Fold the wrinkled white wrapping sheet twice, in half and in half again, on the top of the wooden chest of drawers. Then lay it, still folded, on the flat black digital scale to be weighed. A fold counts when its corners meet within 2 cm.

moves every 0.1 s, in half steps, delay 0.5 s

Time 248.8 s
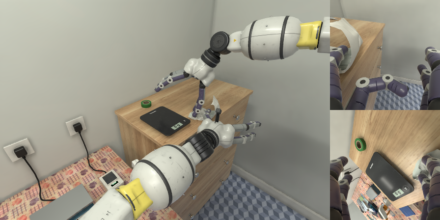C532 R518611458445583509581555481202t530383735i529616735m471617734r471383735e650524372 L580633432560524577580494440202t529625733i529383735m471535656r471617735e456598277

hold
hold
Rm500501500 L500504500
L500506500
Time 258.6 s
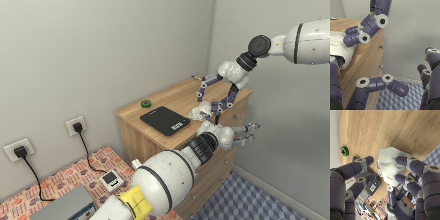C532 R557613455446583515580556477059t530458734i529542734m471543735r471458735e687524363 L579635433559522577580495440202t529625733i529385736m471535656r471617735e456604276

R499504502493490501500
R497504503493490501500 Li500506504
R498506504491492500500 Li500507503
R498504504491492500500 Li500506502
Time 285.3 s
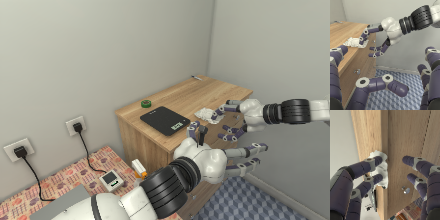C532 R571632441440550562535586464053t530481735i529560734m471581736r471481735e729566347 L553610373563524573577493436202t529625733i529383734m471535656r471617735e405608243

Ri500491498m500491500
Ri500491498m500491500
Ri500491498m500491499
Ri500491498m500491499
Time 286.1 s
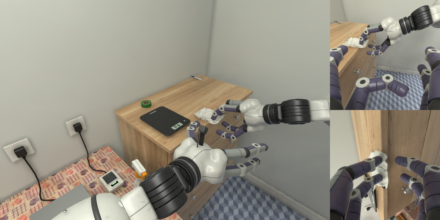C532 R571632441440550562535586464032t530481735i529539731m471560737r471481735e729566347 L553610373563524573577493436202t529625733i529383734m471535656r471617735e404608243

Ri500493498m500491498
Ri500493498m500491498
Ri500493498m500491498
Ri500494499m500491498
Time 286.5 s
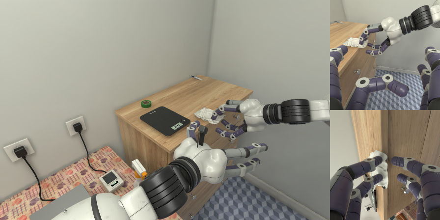C532 R571632441440550562535586464021t530481735i529528729m471549735r471481735e729566347 L553610373563524573577493436202t529625733i529383734m471535656r471617735e404608243

Ri500494499m500491498
Ri500494499m500491498
Ri500494498m500491497
Ri500494498m500492497
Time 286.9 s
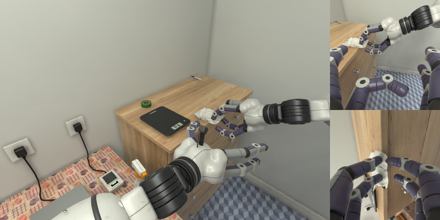C532 R571632441440550562535586464013t530481735i529520726m471538733r471481735e729566347 L553610373563524573577493436202t529625733i529383734m471535656r471617735e404608243

Ri500494498m500492497
Ri500494498m500492497
Ri500494498m500492497
Ri500494498m500492497
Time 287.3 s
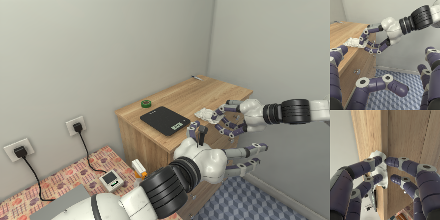C532 R571632441440550563535586464007t530481735i529514725m471527731r471481735e729566347 L553610373563524573577493436202t529625733i529383734m471535656r471617735e405608243

Ri500494498m500493497
Ri500494498m500493498
Ri500493498m500494498
Ri500493497m500494498
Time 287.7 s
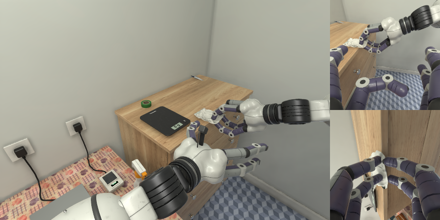C532 R571632441440550563535586464003t530480735i529509724m471517727r471481735e729566347 L553610373563524573577493436202t529625733i529383734m471535656r471617735e404608243

Ri500493497m500494498
Ri500493496m500494497
Rm500494497
Ri500493496m500494497
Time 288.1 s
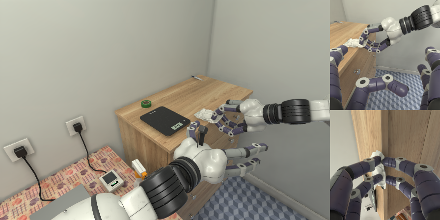C532 R571632441440550563535586464001t530480735i529506724m471510725r471481735e729566347 L553610373563524573577493436202t529625733i529383734m471535656r471617735e404608243

R499502502500500500500m500494498
Rm500494498
Ri500493497m500494498
Rm500493497
hold
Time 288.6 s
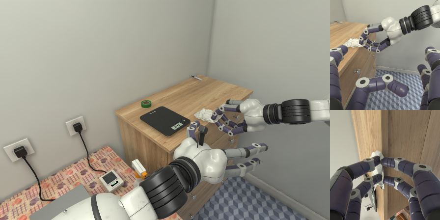C532 R571632441440550563535586464000t530479735i529503723m471505723r471480735e729566347 L553610373563524573577493436202t529625733i529383734m471535656r471617735e404608243

Ri500493497m500493497
Ri500493496
R499500502t500507497i500517510m500517510r500508497
R498496504t500511496i500511509m500512509r500514495
R497494503t500515494i500505505m500505505r500519492
R497496501i500494499m500495499
Rt500508497i500492497m500492497r500512495
hold
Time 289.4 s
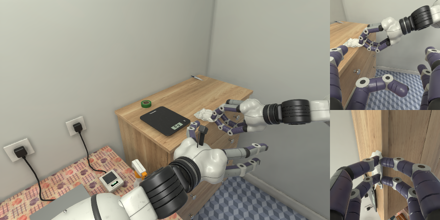C532 R571632441440550563535587464000t530478736i529501723m471501722r471478736e729566347 L553610373563524573577493436202t529625733i529383734m471535656r471617735e405608243

hold
hold
hold
hold
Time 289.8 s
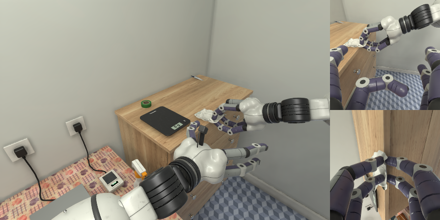C532 R570631442440550563535587464000t530487732i529512731m471513731r471487732e729565348 L553610373563524573577493436202t529625733i529383734m471535656r471617735e405608243

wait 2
R500498500
R500492500
R500484500
R500476500
R500474500
R500476500
R497476503
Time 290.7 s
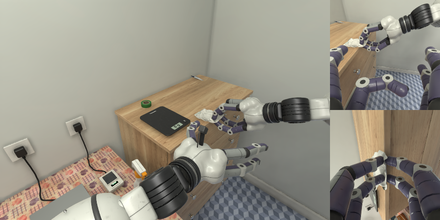C532 R570630442440550563535587464000t530487733i529512731m471513731r471488732e729565348 L553610373563524573577493436202t529625733i529383734m471535656r471617735e405608243

R496476505
R496476505
R496478505
R496482505
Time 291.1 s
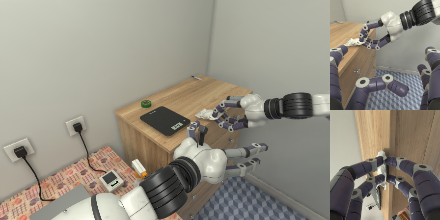C532 R571626441440550563535586464000t530488733i529512731m471513731r471488732e729565347 L553610373563524573577493436202t529625733i529383734m471535656r471617735e404608243

R496486505
hold
hold
hold
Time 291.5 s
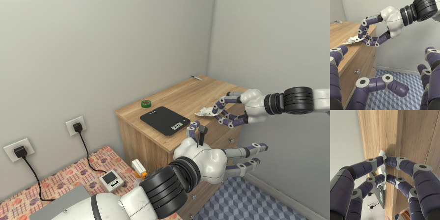C532 R570620442440550563535586464000t530488733i529512731m471513731r471488732e729563347 L553610373563524573577493436202t529625733i529383734m471535656r471617735e405608243

R499490502 L488492488t500489502i500503500m500445570r500497500
R498478505 L474480475t500494502i500500501m500354581r500501500
R492462507m500492497 L457468460t500496501i500499500m500366567r500501500e456466462
R489456510 L446462454m500405515
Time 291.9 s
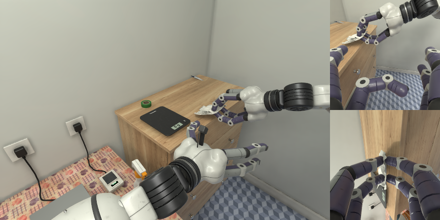C532 R569618443440550562535586464000t530488733i529512731m471513731r471488732e728561348 L553610373563524573577493436202t529625733i529383734m471535656r471617735e405608243

R486456511 L440462448m500462492
R483460512 L441464447
R479464512 L438464448e444444435
R473468510500500500500 L440468448t500499500
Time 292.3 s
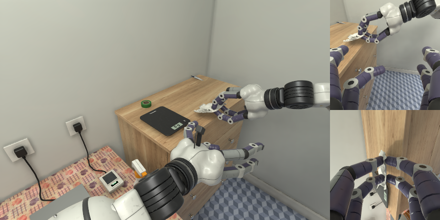C532 R569615444440550563535587464000t530488733i529512731m471513731r471488732e728561348 L549607369563524574577494436202t529618735i529383735m471450740r471616735e402607241

R466470507 L437470449t500498500
R459470503 L436472449e452440423
R451474502 L434474448
R452480500 L436476449
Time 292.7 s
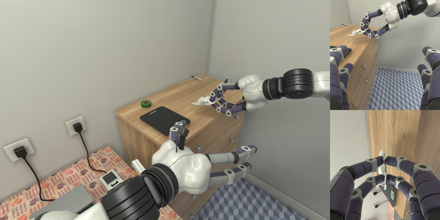C532 R566606446440550562535586464000t530488733i529512731m471513731r471488732e725555349 L536599357563524574577494437202t529619735i529383735m471385735r471617735e390600228

R452486500 L436474449e462432410
R453488501 L436476449
R453490501 L433476450
R453494501 L434478448
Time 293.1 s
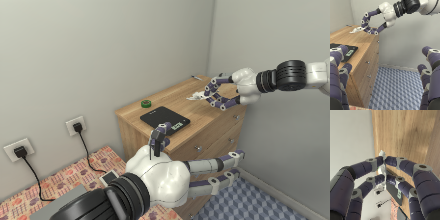C532 R557599448440550562535587464000t530488733i529512731m471513731r471488732e719548352 L522593346563523574577494437202t529617735i529383734m471384735r471617735e379590212

R453494501 L432478447e483432398
R452492498 L436482447
R452496498 L448486459
R452496498 L462490472
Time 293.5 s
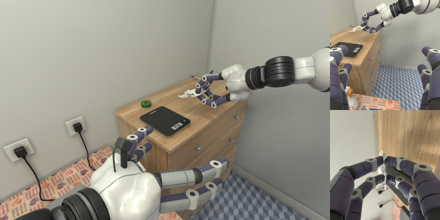C532 R547596448440550562535586464000t530488733i529512731m471513731r471488732e709540357 L507587334563523574577494437202t529617735i529383734m471384735r471617735e371579193

R452498500 L480498486e498500475
R453498496
R454498494
R455502493
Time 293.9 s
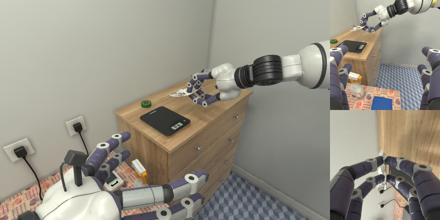C532 R536595448440550562535586464000t530488733i529512731m471513731r471488732e699535361 L493583323563523574577493436202t529617735i529383734m471384734r471617735e367568170

R453498492
R454498490 L498498499
R457502489
R456506486
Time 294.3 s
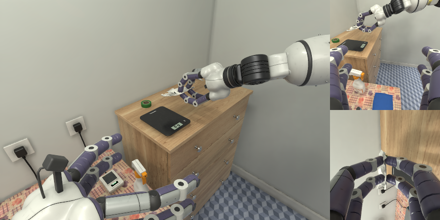C532 R526594447440550562535586464000t530488733i529512731m471513731r471488732e689530365 L489582320563524573577493436202t529617735i529383734m471384734r471617735e366568163

R456506486
R454504486
R454506486
R456506486 L500500500
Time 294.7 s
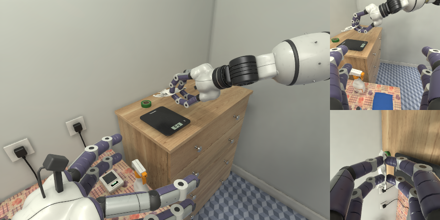C532 R515594445440550562535586464000t530488733i529512731m471513731r471488732e679527367 L489582320563524573577493436202t529617735i529383734m471384734r471617735e366568163

R464504488e470506508
R476502489
R490502493
R496500498
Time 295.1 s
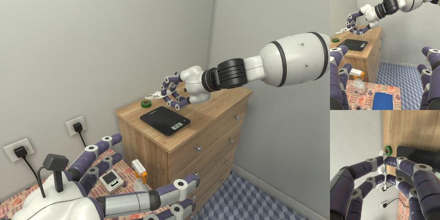C532 R505595442440550562535586464000t530488733i529512731m471513731r471488732e670525370 L489582320563524573577493436202t529617735i529383734m471384734r471617735e366568163

hold
hold
hold
R503504497
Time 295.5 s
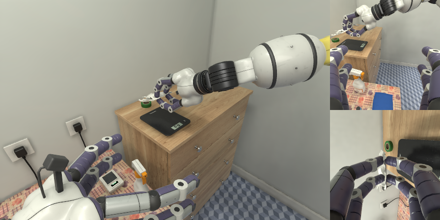C532 R498596440441550563535586464000t530488733i529512731m471513731r471488732e662526371 L489582320563524573577493436202t529617735i529383734m471384734r471617735e366568163

R508508497496500498500
R511512496495500496500
R511516494494500493500
R510520493494500493500
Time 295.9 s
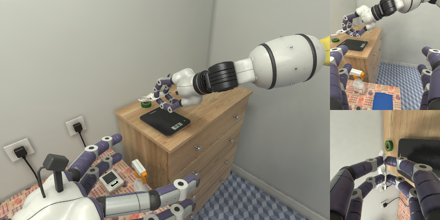C532 R498596440440550562535586464000t530488733i529512731m471513731r471488732e662526371 L489582320563524573577493436202t529617735i529383734m471384734r471617735e366568163

R510520493494500495500
R511520494492500494500
R511520494493500492500
R509520495493500492500
